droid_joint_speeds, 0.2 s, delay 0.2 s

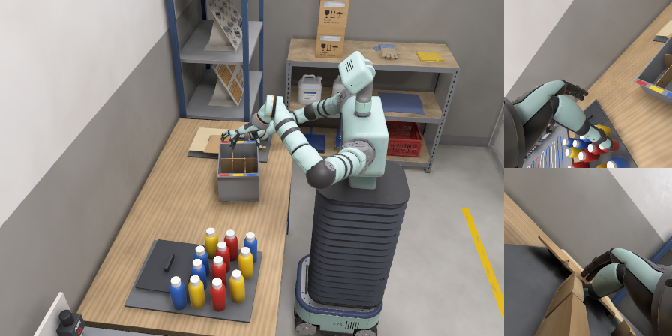R joints 36 47 -44 72 -38 -22 113, 658 -319 36, 67 4 -74, 74 5 67, 13, tips 13 27 104, 18 51 105, 3 53 105. L joints 96 87 -54 113 124 -107 85, 449 272 423, 0 0 -100, -100 0 0, 81, tips 13 10 103, 18 -89 104, 3 -90 105. Torso joints 302. Base. Camera 246 1574 1307, 11 -79 -60, -99 -13 -1

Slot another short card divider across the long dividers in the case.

[-0.18, -0.17, 0.38, -0.03, -0.63, 0.13, 0.23, 0.94, 0.000, 0.000, 0.000, 0.000, 0.000, 0.000, 0.000, 0.000, 0.000, 0.00, 0.00, 0.00, 0.00, 0.00, 0.00, 0.00, 0.00, 0.000, 0.000, 0.000, 0.000, 0.000, 0.000, 0.000, 0.000, 0.000, 0.000, 0.000, 0.000, 0.00]
